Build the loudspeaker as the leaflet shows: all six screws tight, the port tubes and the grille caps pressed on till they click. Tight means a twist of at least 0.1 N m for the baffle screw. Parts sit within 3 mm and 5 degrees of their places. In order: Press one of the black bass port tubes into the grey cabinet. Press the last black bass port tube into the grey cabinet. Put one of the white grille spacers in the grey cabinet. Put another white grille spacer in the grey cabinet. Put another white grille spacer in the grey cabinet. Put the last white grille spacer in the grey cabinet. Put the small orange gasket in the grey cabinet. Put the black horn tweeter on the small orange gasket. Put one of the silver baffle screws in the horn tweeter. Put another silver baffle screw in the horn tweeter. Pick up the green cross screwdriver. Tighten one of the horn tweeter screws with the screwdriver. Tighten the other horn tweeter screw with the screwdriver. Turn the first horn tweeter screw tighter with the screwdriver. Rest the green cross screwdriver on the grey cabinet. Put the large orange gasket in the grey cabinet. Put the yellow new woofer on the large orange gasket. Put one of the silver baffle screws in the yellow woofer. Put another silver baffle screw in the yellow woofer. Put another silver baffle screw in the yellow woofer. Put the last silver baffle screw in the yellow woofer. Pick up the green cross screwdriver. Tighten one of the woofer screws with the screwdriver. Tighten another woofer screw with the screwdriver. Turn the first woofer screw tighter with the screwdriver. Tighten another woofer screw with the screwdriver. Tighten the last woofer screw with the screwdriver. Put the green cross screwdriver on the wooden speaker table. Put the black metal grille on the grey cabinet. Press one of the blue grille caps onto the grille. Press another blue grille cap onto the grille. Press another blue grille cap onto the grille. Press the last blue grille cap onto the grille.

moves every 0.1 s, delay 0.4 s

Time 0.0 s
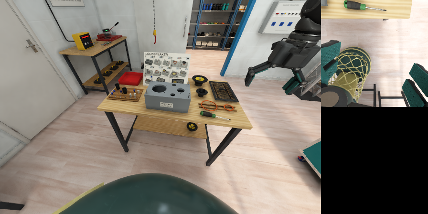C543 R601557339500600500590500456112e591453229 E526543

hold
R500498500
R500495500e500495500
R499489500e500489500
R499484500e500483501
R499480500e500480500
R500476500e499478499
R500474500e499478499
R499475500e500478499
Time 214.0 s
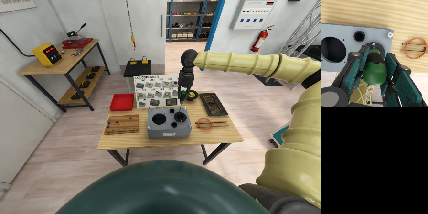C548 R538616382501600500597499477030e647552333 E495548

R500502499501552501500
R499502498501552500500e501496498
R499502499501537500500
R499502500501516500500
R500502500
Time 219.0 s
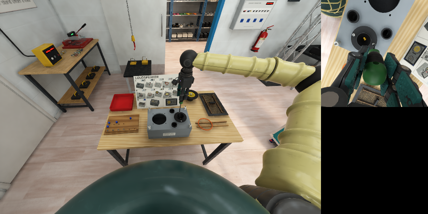C548 R536616381501600500487500599030e647557335 E495548

R501502501501553500500e502498498
R501502501500553500500
R501502500501553500500e501497498
R500502499501540500500
R500502500500519501500
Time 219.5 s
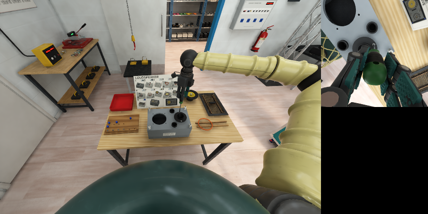C548 R537616382500600500575500567030e647555334 E495548

R500502500500505501500
hold
hold
R499502500500514500500
R500502500500534500500e501499499
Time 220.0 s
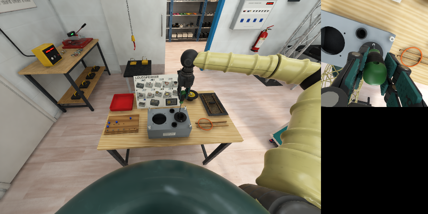C548 R537616382500600500600500508030e647553334 E495548

R500502499501548500500
R501502498501552501500e504499496
R500502499501539501500
R500502500500519501500
hold
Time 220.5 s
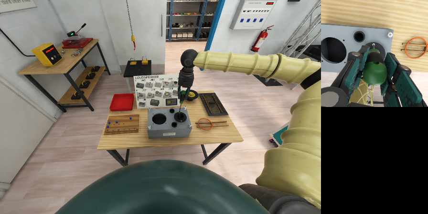C548 R538616382501600499597499476030e647552334 E495548

hold
R499502500501503501500
R500501499501517501500
R500501499501531501500e501500498
R499501499501538500500
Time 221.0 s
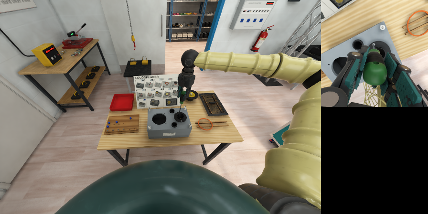C548 R538616382501600499577499436030e648551333 E495548

R499502499501537500500e501499499
R499502500501525500500
R500502500
hold
hold
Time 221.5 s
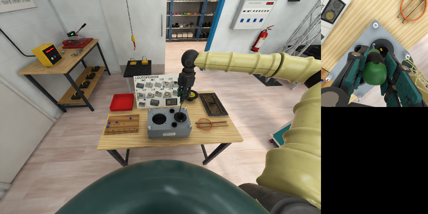C548 R538616381501600499550499413031e648550332 E495548

hold
R500501500501498500500
R500500501501495500500
R500497501500496500500
R499494501500497500500
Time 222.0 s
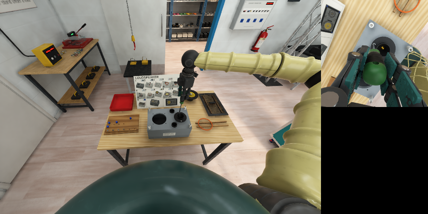C548 R538616381500600500530500405030e648550332 E495548

R499490499501493500500
R500488496501486500500e501499498
R499490495500475500500e501501499
R499494494499465500500e502503499
R500496493499456500500e503504498
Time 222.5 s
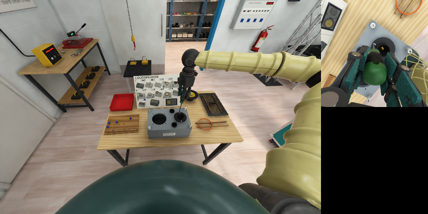C548 R538615381500600499535500407030e648550332 E495548

R500496492500450500500e505505497
R500497491500447500500e503504498
R500499490500447500500e503504498
R500500491500447500500e503505498
R500500491499447500500e504506498
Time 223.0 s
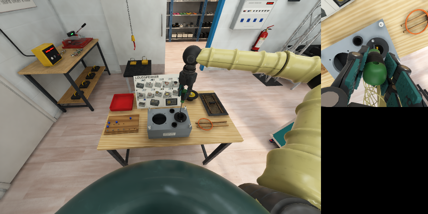C548 R538611378500600500578500437030e649550331 E495548

R500500491499447500500e504507498
R500499491500448500500e503505498
R501500491500448500500e504504497
R501500491500447500500e504505497
R499499491500447500500e503504498
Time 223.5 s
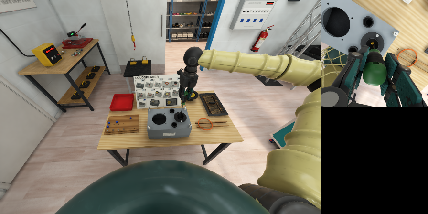C548 R539610373500600500592500539030e651553330 E495548

R499499491499447500500e502505499
R500500491499447500500e501505499
R500500491500447500500e503505498
R500499491500447500500e504506498
R500500491500447500500e503505498
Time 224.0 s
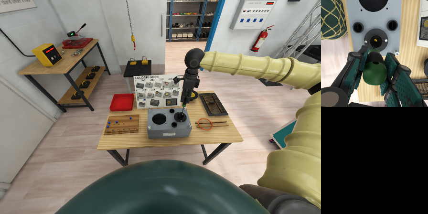C548 R539610369500600500519500598030e653556328 E495548

R500500492499447500500e503504498
R500500491499447500500e503504498
R500501491500447500500e504504497
R500501491500447501500e503505497
R500501491500447500500e503506498
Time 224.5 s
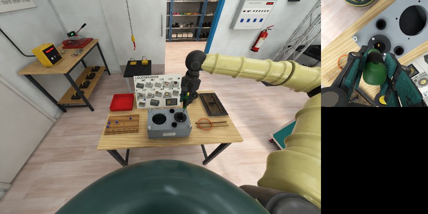C548 R540611364500600500428500570030e654559328 E495548

R500501491500447500500e503506498
R500502492499448500500e503504498
R500502492499452500500e503504498
R500501493500458500500e501504499
R500501494500467500500e501503499
